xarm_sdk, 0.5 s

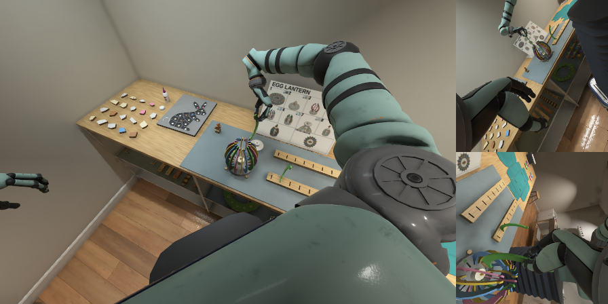R 431 -338 281, -18 39 -90, -95 -32 5, 1, tips 13 31 105, 18 43 106, 3 46 105. L 384 367 334, 0 -2 -100, -34 94 -2, 46, tips 12 -10 104, 18 -69 106, 3 -69 106. Base. Head -25 55. Camera 60 -28 709, 52 -24 -82, -42 -91 0
right.set_servo_cartesian([430.8, -338.4, 280.6, 176.8, 25.5, -72.8])
right.set_gripper_position(15)
right.move_thumb(12.6, 30.8, 104.7)
right.move_index(18.1, 43.4, 105.9)
right.move_middle(3.0, 46.2, 104.7)
left.set_servo_cartesian([383.5, 367.2, 334.0, -179.0, -0.2, -160.0])
left.set_gripper_position(486)
left.move_thumb(12.4, -10.1, 104.5)
left.move_index(17.8, -68.7, 105.7)
left.move_middle(2.9, -68.8, 105.5)
base.move(0.0, 0.0, 0.0)
head.move(-25.1, 54.9)

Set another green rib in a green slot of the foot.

right.set_servo_cartesian([428.8, -333.6, 184.6, 177.4, 25.3, -72.7])
right.set_gripper_position(0)
right.move_thumb(13.2, 34.5, 103.8)
right.move_index(17.7, 40.2, 104.8)
right.move_middle(3.1, 45.5, 104.4)
left.set_servo_cartesian([383.1, 366.2, 334.4, -179.0, -0.2, -160.0])
left.set_gripper_position(488)
left.move_thumb(12.6, -9.6, 104.4)
left.move_index(17.7, -68.9, 105.7)
left.move_middle(3.0, -68.9, 105.5)
